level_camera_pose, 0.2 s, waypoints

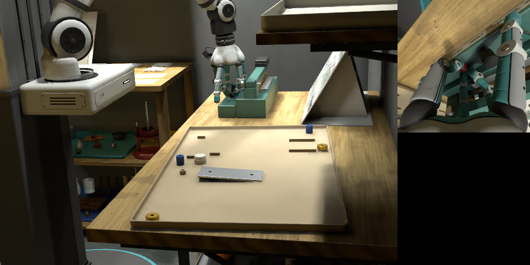R 82 379 1703, 8 100 -1, 97 -9 -24, 11, tips 0 -14 146, 100 -32 140, 8 11 146, -8 11 147, -90 -29 145. Base. Camera 438, -2 29 96, 100 6 0
R521595676508600499597491476011t500500500i500500500m500500500r500500500l500500500 B500500500

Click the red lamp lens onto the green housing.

R521595676508600499597491476000t500511494i501500500m494493496r507491494
